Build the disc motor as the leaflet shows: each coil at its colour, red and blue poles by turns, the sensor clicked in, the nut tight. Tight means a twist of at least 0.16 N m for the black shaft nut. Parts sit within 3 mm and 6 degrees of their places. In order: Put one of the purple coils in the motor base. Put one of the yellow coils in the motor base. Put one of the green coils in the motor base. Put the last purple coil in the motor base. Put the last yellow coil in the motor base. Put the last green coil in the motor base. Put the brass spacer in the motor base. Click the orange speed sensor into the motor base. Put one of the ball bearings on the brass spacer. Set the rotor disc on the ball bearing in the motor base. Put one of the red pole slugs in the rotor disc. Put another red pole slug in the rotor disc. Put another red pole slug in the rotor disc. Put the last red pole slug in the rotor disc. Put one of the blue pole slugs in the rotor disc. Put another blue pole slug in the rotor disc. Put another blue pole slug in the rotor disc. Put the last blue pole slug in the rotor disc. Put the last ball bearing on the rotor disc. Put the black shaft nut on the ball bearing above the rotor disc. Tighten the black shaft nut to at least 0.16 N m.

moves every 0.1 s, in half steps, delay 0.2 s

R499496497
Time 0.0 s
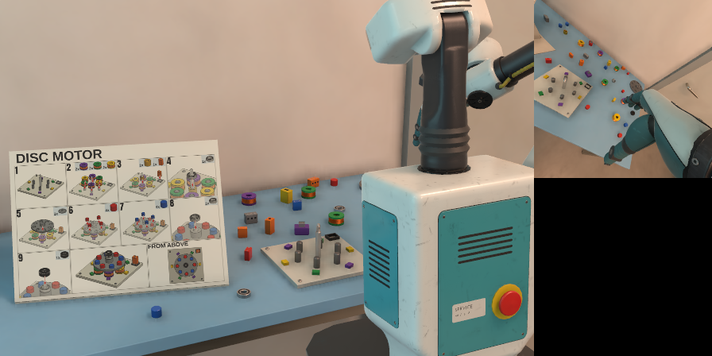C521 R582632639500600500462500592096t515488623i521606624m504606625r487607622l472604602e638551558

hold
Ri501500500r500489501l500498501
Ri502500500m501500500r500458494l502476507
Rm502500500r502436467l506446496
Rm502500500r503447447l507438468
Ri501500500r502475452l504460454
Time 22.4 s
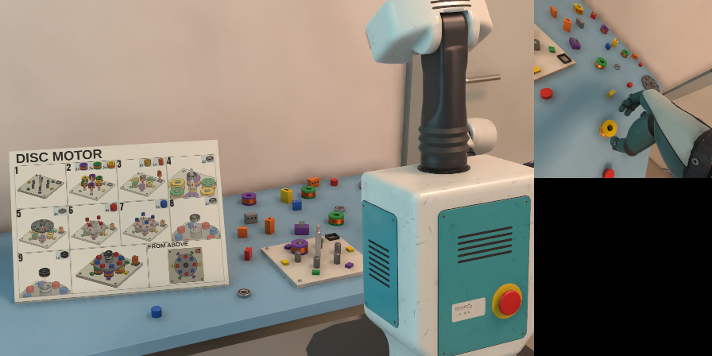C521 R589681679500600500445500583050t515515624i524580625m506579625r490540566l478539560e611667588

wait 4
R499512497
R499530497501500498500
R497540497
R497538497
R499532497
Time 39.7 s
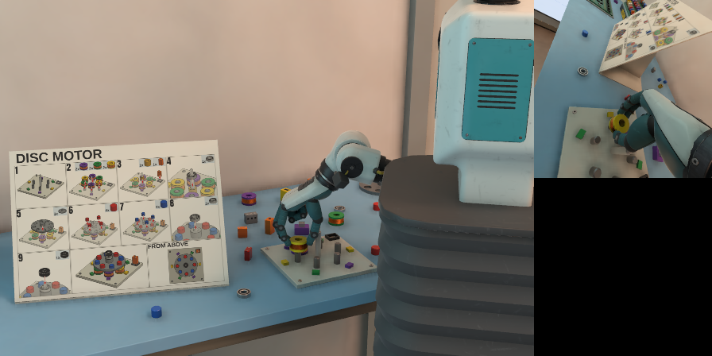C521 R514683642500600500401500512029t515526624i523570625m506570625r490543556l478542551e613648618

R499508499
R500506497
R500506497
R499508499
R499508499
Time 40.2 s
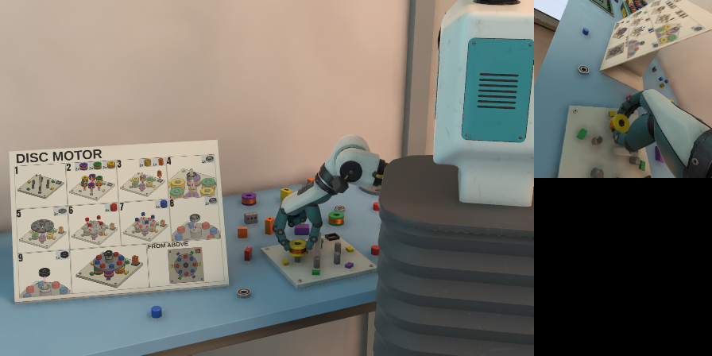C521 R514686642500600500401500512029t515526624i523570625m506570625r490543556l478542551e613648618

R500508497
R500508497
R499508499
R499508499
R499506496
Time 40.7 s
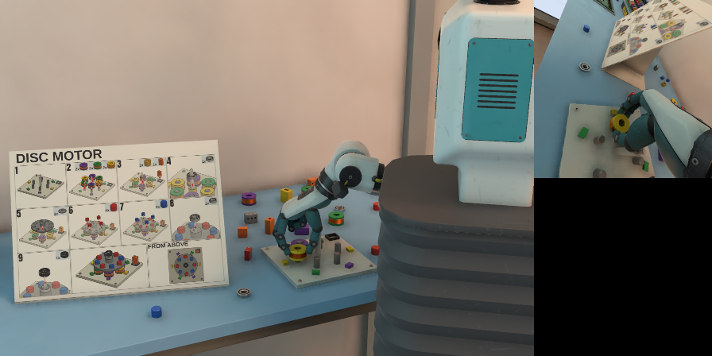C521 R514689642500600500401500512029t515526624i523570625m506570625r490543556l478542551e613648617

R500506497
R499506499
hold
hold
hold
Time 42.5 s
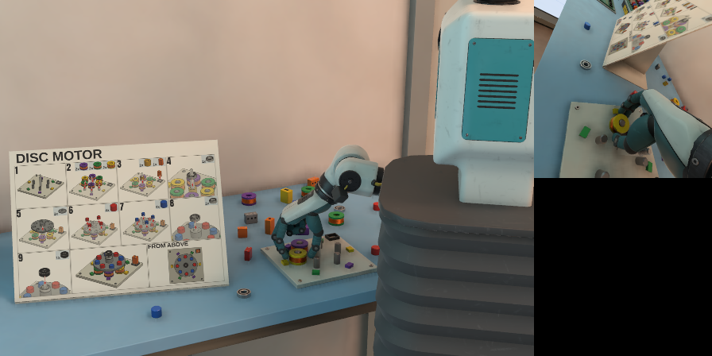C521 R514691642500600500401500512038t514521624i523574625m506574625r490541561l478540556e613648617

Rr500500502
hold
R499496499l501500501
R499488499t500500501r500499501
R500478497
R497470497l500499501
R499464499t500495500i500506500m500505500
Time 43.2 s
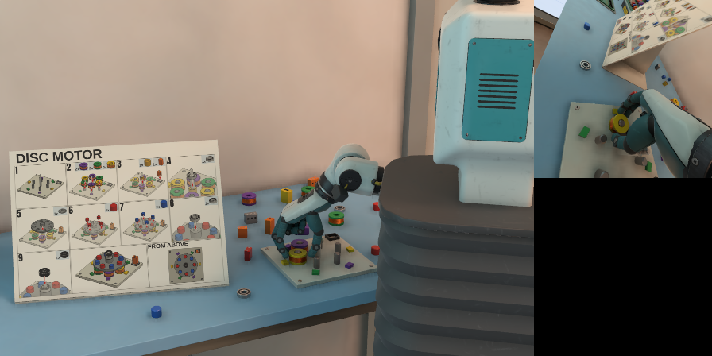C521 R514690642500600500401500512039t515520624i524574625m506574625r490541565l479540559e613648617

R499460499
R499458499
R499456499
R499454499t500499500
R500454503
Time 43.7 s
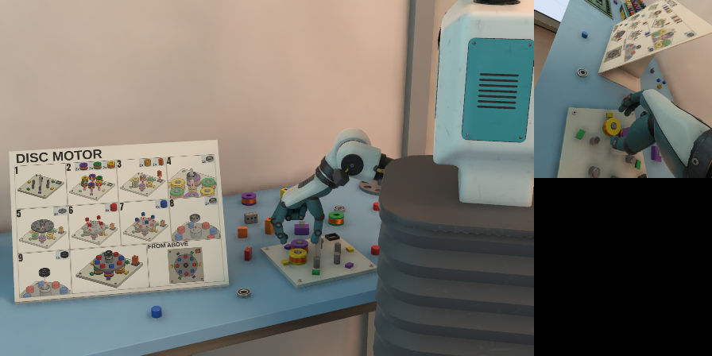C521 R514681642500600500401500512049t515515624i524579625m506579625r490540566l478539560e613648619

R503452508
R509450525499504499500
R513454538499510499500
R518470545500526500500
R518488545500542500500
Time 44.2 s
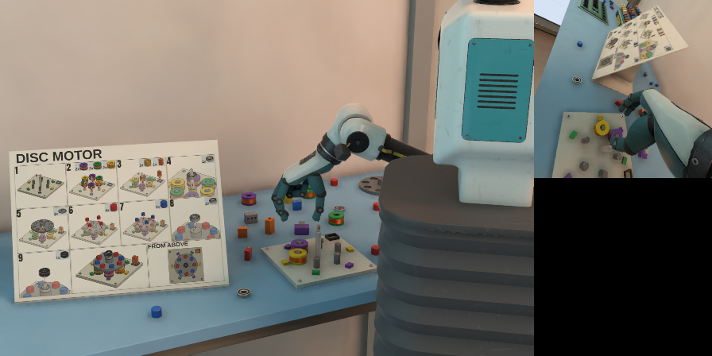C521 R515668645500600500401500513050t515514624i524580625m506579625r490540566l478539560e614645631

R524504556500550500500
R530514570500554500500
R534522583501556499500
R537526588501556499500
R537528591500558500500
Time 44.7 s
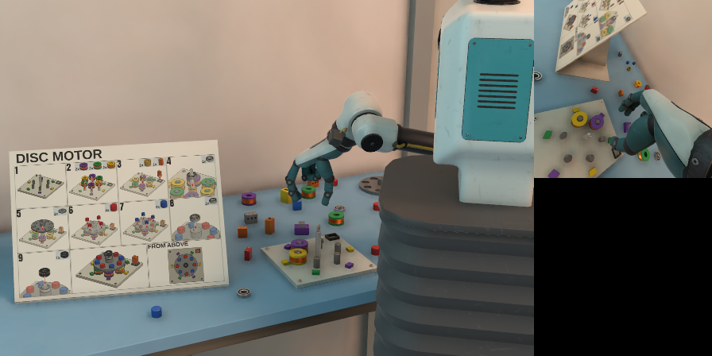C521 R522666660500600499412500548050t515514624i524580625m506579625r490540566l478539560e623633650

R536526590500558500500
R534526588501556499500
R536524584503554500500
R531522574501550501500
R524518559500540500500
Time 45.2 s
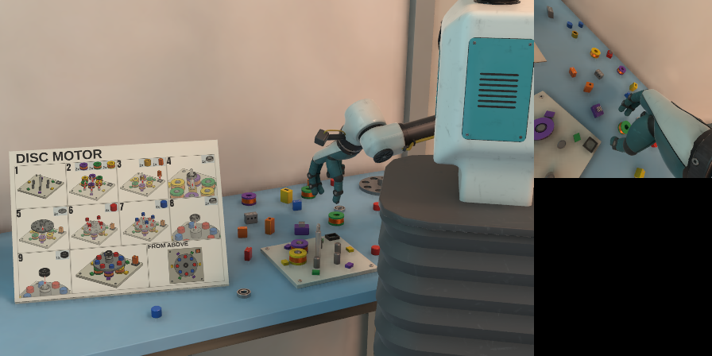C521 R532674685500600499448501586050t515514624i524580625m506579625r490540566l478539560e625613670

R515518536501524499500
R506520517501510499500
R501514501
hold
hold
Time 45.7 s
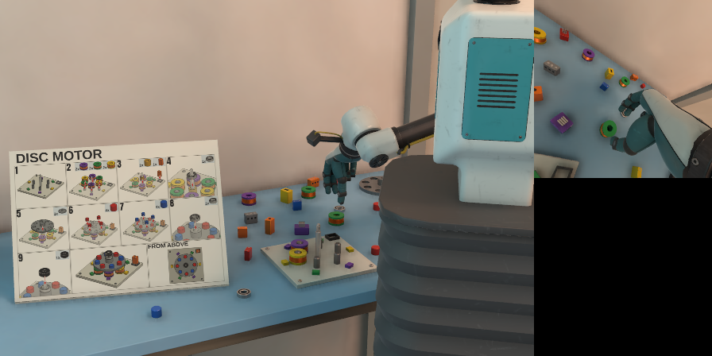C521 R539680699500600499476501597050t515514624i524580625m506579625r490540566l478539560e624613671

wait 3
R497498500
hold
hold
R499498499
hold
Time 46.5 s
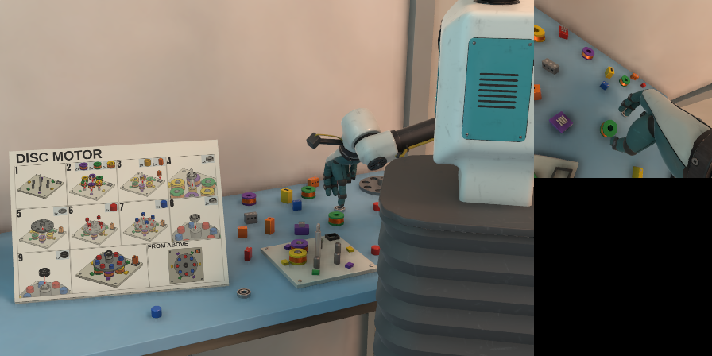C521 R539681699500600500476500597050t515514624i524580625m506579625r490540566l478539560e624614670

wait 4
R499512499
R499530499
R497538497
R499536496
R499534496
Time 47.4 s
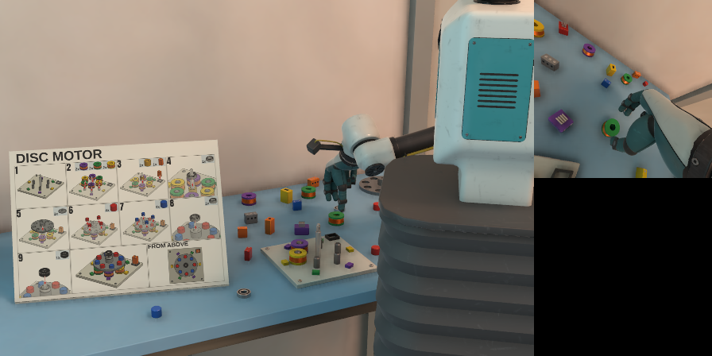C521 R539686699500600499476501597050t515514624i524580625m506579625r490540566l478539560e624619666

R497528497
R499514499
hold
R499498499
Rt500506500i500494500m500494500
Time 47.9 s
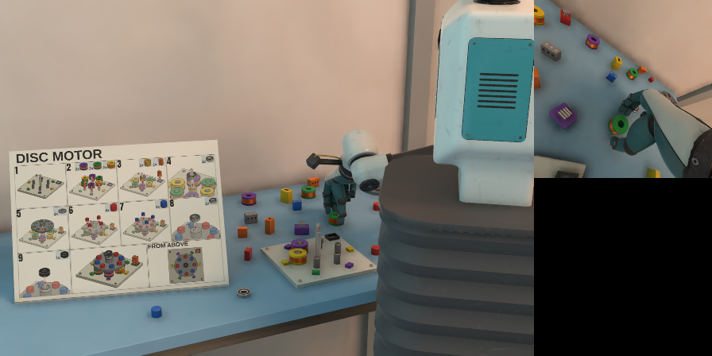C521 R539693699500600500476500597050t515514624i524580625m506579625r490540566l478539560e622628657

Rt500512500i500488500m500488500
Rt500512500i500488500
Rt500504500i499498500m500499500l501500499
Rt501508498i499499499m500498499r500501498l501501498
Rt501514496i499497498m500496497r500500497l501500497
Ri499494499m499494498l501500497
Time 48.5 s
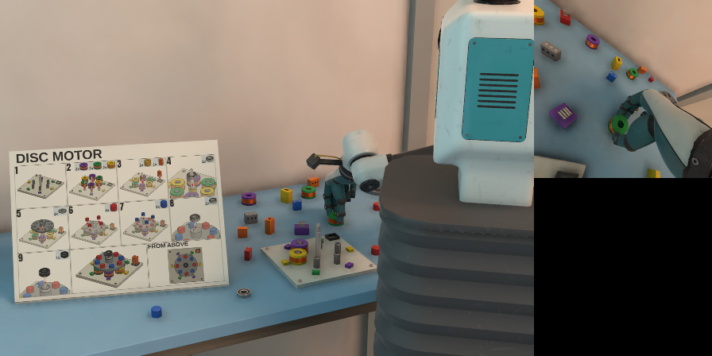C521 R539693699500600500476500597033t515523625i524570626m507570626r490540566l478539560e622628657

Rt500513497i499492499m499491498r500500497l501500497
Ri499491499r500500497
Rl500500498
Rt501514496r500500497l500500498
R499494499t501515496l500500498
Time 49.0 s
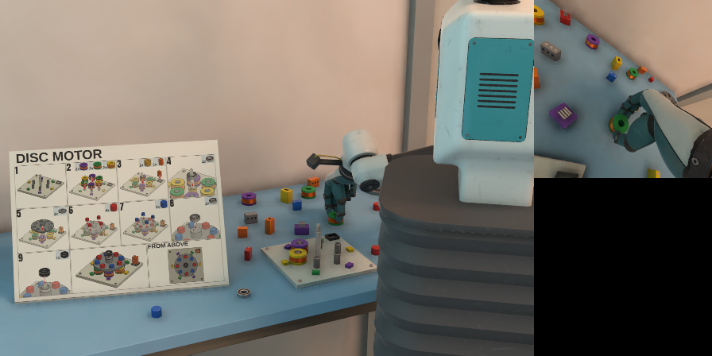C521 R539693699500600500476500597030t515525624i523570625m506570625r490540562l479539556e622628657

R499474499r500501497l500501498
R497452497l500501498
R493432490500496500500
R485424478500488500500m500492497r500501498l500501499
R468438450500474500500
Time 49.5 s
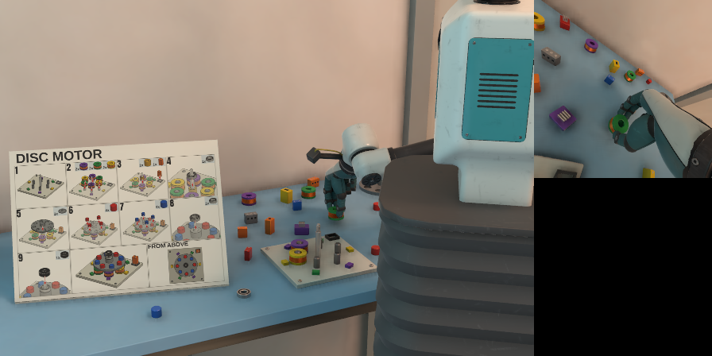C521 R539688699500600500476500597030t515525624i523570625m506570625r490541558l479540553e623624661

R452458426500460500500
R443464415500454500500r499502499l500501499
R440466412501452499500
R440466412500450500500
R442466413500450500500
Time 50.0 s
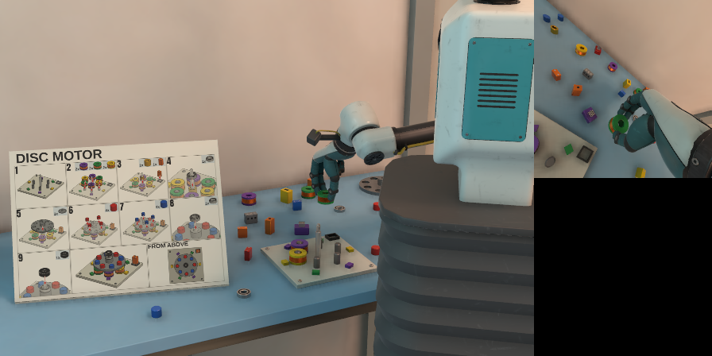C521 R530673685500600500451500587030t515525624i523570625m506569625r490542556l478541551e623622663

R443468415500452500500
R442468413500452500500
R443468412500450500500
R445468413500452500500
R445470416501452499500
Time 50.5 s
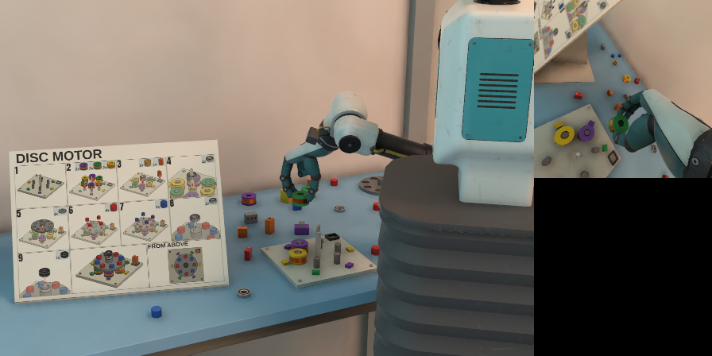C521 R514665662500600500418500557030t515525624i523570625m506569625r490543556l478542551e609644638

R449478423501452499500
R468520450500470500500
R485560478
R498574493
R501566499
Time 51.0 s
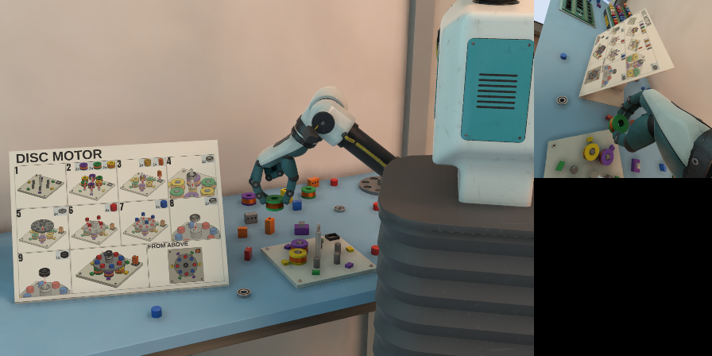C521 R501661642500600501402500520030t515525624i523570625m506569625r490543556l478542551e590651614

R501550499
R503532497500498500500
R514510494500486500500
R528490491499474501500
R541478489499464501500
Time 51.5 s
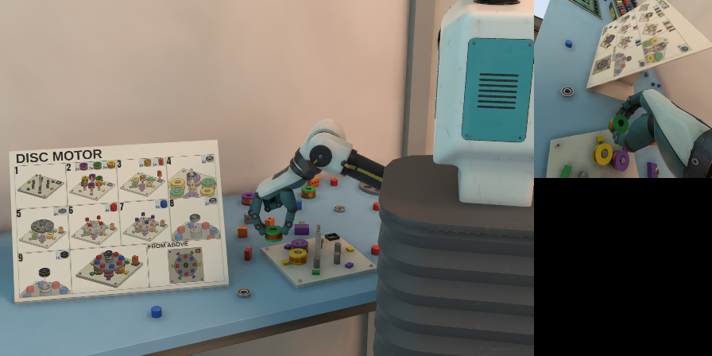C521 R501677642500600500402500519030t515525624i523570625m506569625r490543556l478542551e596651611

R551474488499456501500
R549476486500454500500
R542480485499456499500
R534486488497458500500
R527492490497462500500
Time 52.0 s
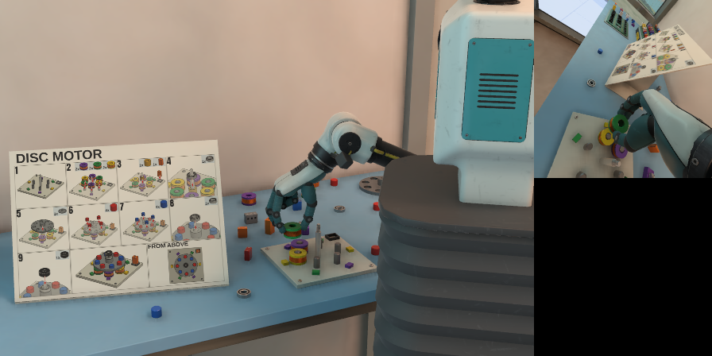C521 R512673639499600500401499486030t515525624i523570625m506569625r490543556l478542551e611646629

R522500491497468500500
R522508491499472499500
R522526491499484499500
R518542493
R513546493
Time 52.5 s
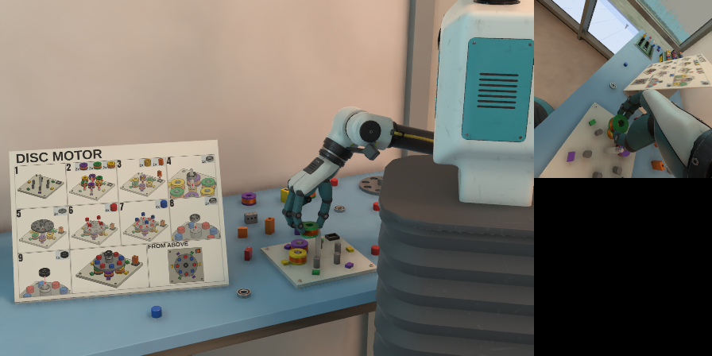C521 R520673637500600498411499454030t515525624i523570625m506569625r490543556l478542551e620634650

R504538496
R500522497
hold
hold
R499498499
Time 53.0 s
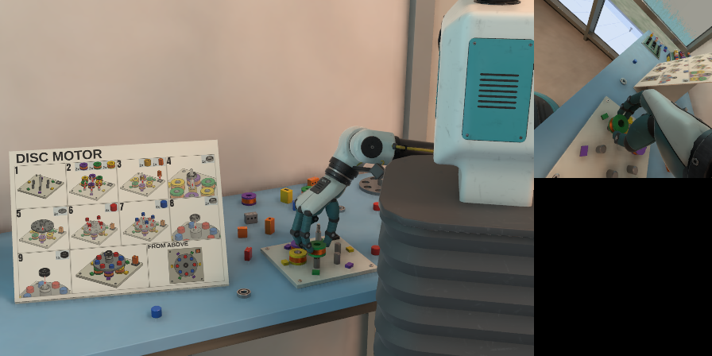C521 R524683636500600498412499453030t515525624i523570625m506569625r490543556l478542551e622636644

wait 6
R500498497
R500502497
R499504496
R497506497
R497508497t500514497i499492498
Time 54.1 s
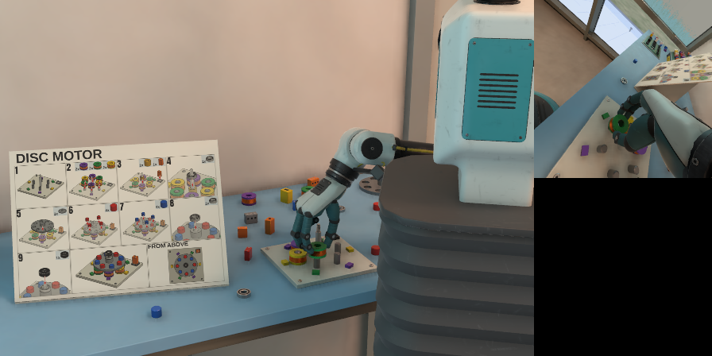C521 R524684636500600498412499453030t515525624i523570625m506569625r490543556l478542551e623636643

R499508499
R499506499
R499508499
R499508499
R499508499
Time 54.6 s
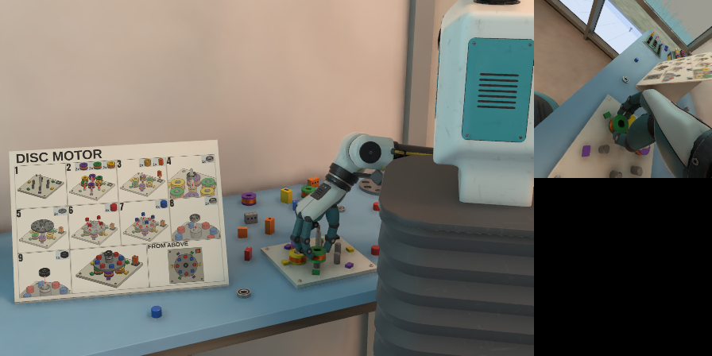C521 R524686636500600498412499453030t514525624i523569625m506569625r490543556l478542551e623638641

R499508499
R499506499
R499506499
R499508499
R499508499
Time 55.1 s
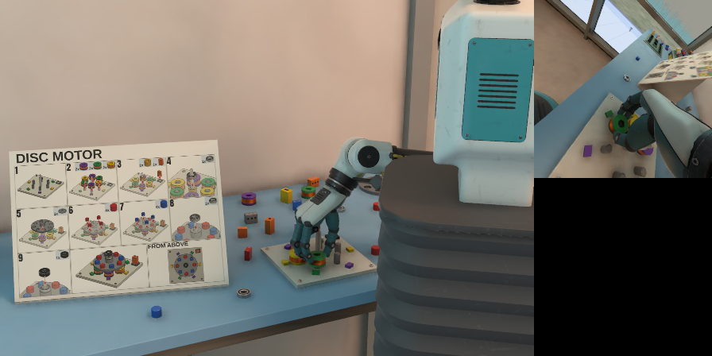C521 R524689636500600498412499453030t514525624i523569625m506569625r490543556l478542551e622639640

R499506499
hold
hold
Rt501511497i499494498m501494498
Rt500504499i500498499m500498499
Rt500499500i500501500m500501500
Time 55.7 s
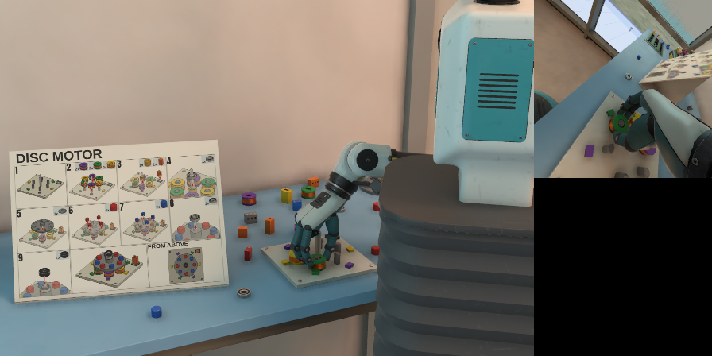C521 R524690636500600498412499453030t514525624i523569625m506569625r490543556l478542551e622639638

Rt500497500i500503500m499503500
Rt500496500i500503500m500503500
hold
Rr500499501l500499501
Rt501499500r500499502
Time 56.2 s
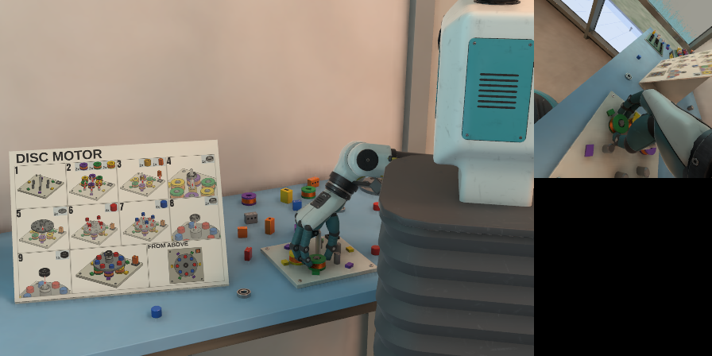C521 R524690636500600498412499453036t514521624i523572625m506573625r490543556l478542551e622639638

Ri500501500m500501500r500498506l501498505
Rr500499504l501499503
Rr501497505l501499506
R497496497r501498503
Rr500499503l501499504
Rl500500502
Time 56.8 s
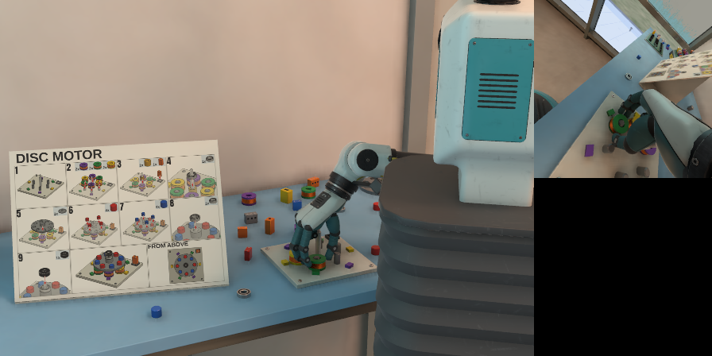C521 R524690636500600498412499453039t514520624i523574625m506574625r490541561l478540555e622639638

Rr500500502
R499498499r500500502l500500501
Rr500501501
R499496499r500501501
R499488499
R499478499
R499470499
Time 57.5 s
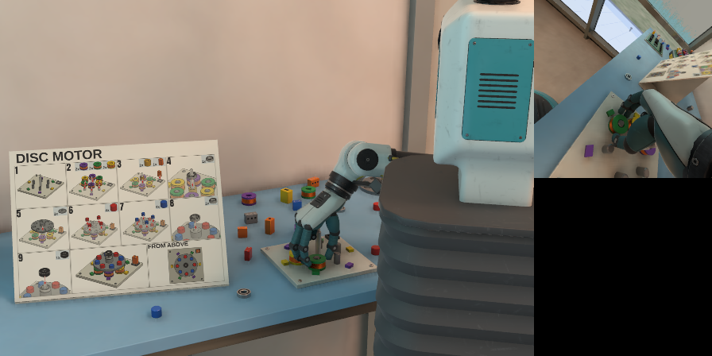C521 R524690636500600498412499453039t514520624i523574625m506574625r490540565l479539560e622639638

R499466499t501494500i500505500m500505500
R499454496
R499442499
R496432504
R492430511
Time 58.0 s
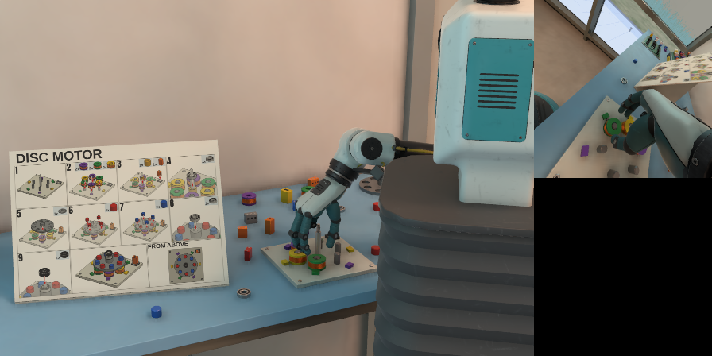C521 R524682636500600498412499453046t515516624i523577625m506578625r490540566l479539560e623636644

R488442521500502500500
R484458531500504500500
R481466537500506500500
R473478554500514500500
R463494579500524500500
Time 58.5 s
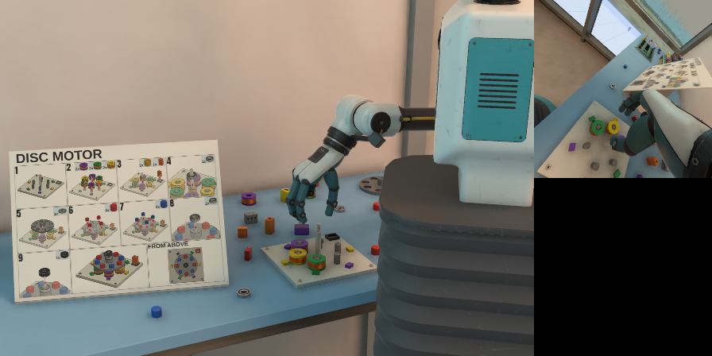C521 R522666641500600498411499454050t515514624i523579625m506579625r490540566l479539560e621617669

R457506594500528500500
R457514597501526501500
R457516597501524501500
R458516598503524500500
R458516601503524500500
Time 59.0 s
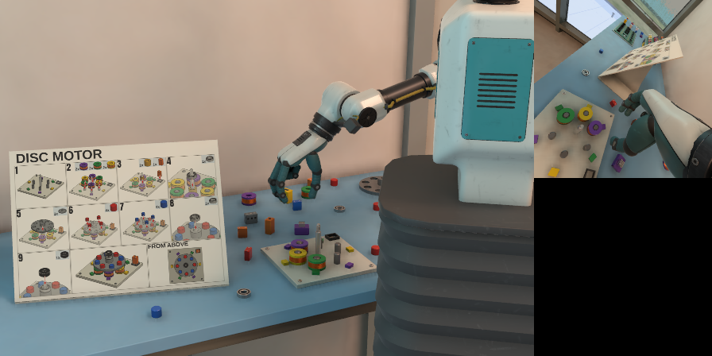C521 R513665663500600498404499472050t515514624i523579625m506579625r490540566l479539560e613597684

R458516598503524500500
R457516600503526500500
R457516600503524500500
R458516598503524500500
R460516600503524500500
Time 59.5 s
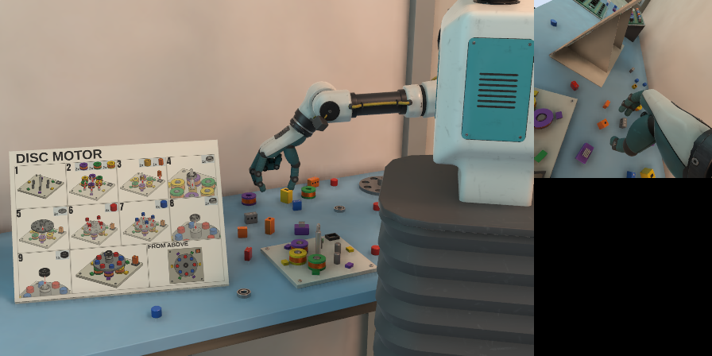C521 R502670690499600499400499495050t515514624i523579625m506579625r490540566l479539560e604615677

R460516600503524500500
R460516597503524500500
R462514591503522500500
R466512581503520500500
R476514557504514499500
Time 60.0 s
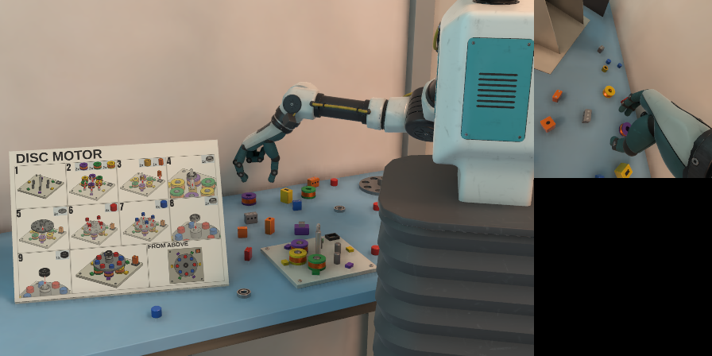C521 R491675718499600499401499517050t515514624i523579625m506579625r490540566l479539560e582624671

R488520527504508499500
R496516510
hold
hold
hold
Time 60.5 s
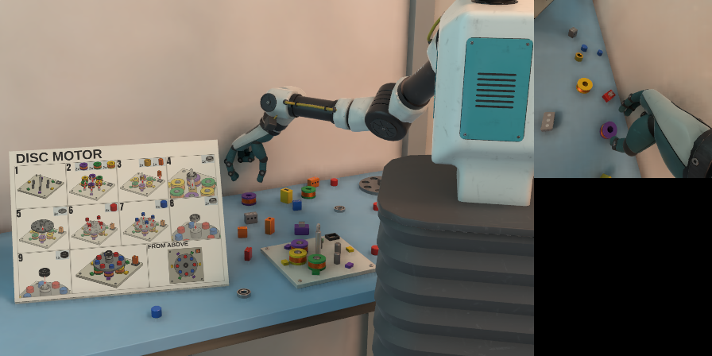C521 R485681731500600500404500528050t515514624i523579625m506579625r490540566l479539560e564621669

hold
hold
hold
R504494496
hold
hold
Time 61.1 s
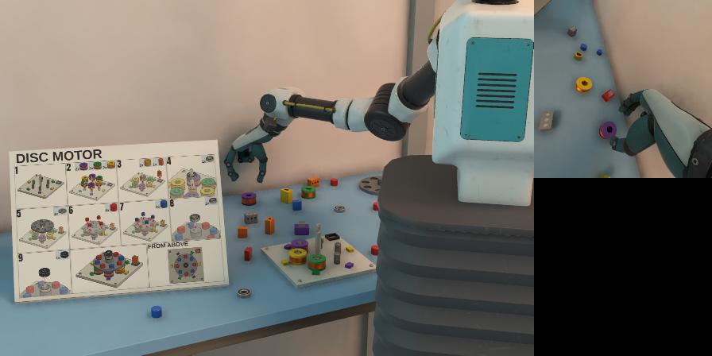C521 R485681731500600501404500528050t515514624i523579625m506579625r490540566l479539560e564621669

R503494497
hold
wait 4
R503514497
R503530497
R503538497
